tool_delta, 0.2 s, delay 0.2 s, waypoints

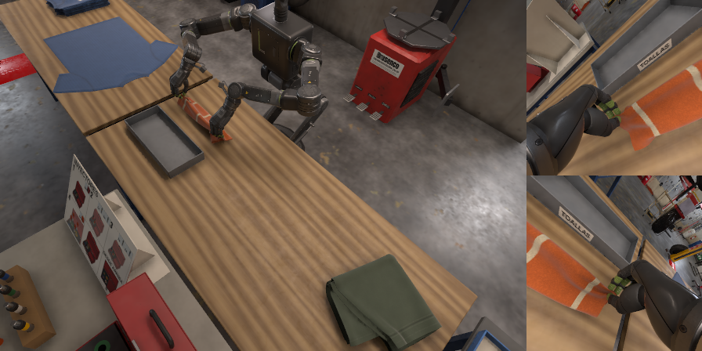R -352 1025 1232, -1 100 6, -73 3 -69, 4, tips 16 39 123, 21 58 125, 4 58 124, -12 54 122, -28 56 109. L -142 1018 979, 2 100 2, 77 -3 64, 1, tips 16 -43 123, 21 -59 125, 4 -58 124, -12 -53 122, -28 -56 109. Base. Camera 1095, 5 81 59, 100 -6 0

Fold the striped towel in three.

R500514517502500500496t501510496i500492497m500498499r500501500l500501500 L499484518502500500499t500492497i499507498m500501499r500499500l500499500
